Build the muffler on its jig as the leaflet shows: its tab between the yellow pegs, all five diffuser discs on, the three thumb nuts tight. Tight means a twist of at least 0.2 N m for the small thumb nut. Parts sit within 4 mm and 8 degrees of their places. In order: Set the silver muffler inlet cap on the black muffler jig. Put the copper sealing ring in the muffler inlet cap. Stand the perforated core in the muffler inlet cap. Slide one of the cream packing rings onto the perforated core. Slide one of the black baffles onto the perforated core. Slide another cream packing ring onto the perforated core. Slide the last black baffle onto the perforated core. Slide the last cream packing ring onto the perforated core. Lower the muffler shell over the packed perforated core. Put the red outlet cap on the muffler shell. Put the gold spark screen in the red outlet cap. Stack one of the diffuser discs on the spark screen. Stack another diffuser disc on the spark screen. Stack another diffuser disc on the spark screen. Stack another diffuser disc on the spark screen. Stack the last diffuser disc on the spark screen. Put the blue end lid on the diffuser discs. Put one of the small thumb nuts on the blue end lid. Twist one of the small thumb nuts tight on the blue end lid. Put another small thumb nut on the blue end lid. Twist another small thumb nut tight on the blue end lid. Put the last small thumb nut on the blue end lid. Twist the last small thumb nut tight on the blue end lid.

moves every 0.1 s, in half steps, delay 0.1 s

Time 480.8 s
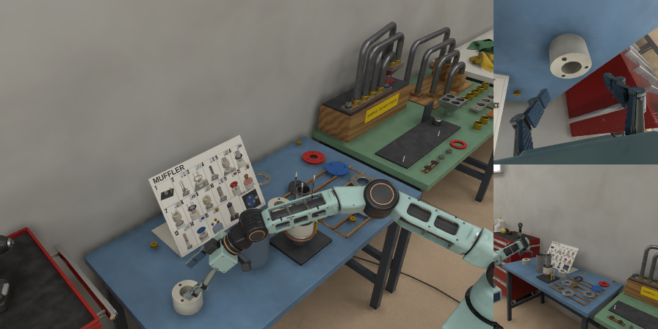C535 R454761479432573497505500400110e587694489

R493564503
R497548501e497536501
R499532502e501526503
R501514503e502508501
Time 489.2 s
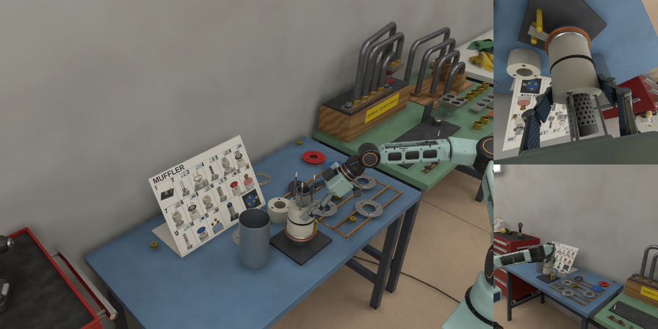C535 R546745544431572496506500400088e680683528

R500498500500500500522
hold
R500496500
R506496502
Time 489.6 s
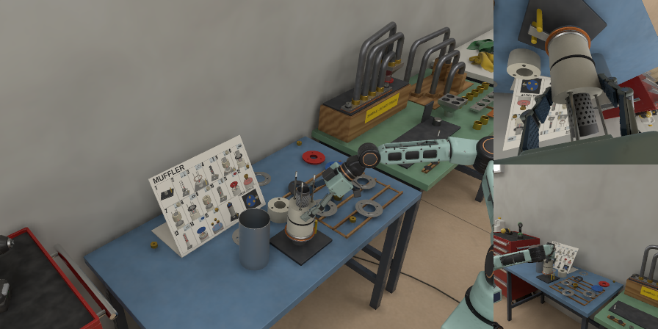C535 R546745544431572496506500400095e680683528

R532488506
R561480516500502500500
R580476535500512500500
R581478555500520500500e568486472
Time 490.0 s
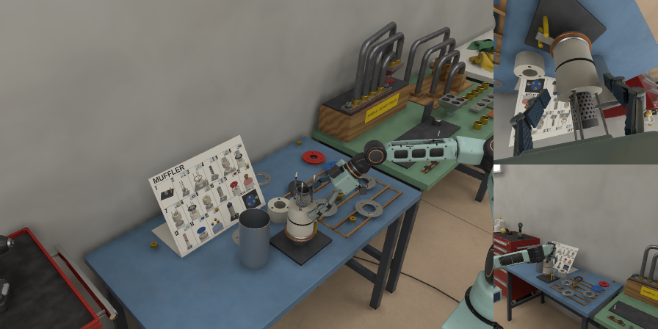C535 R553742546431572497505500400110e686682526

R567486577500526500500e547488478
R552498596498530499500e521486485
R530510605498534499500e493484496
R512516607500536500500e473484504
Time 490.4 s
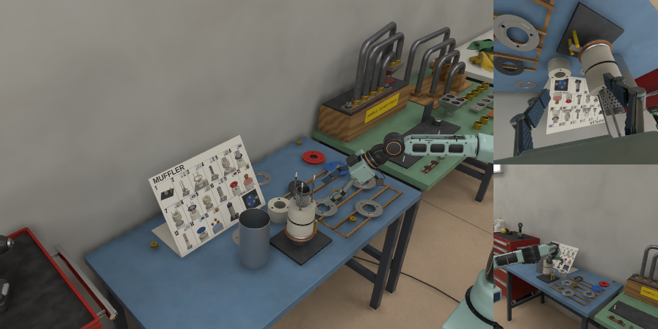C535 R568739562431572510486500401110e697678521

R495522607500536500500
R487528608500536500500
R479534603503536499500
R474536600503538499500e416490515
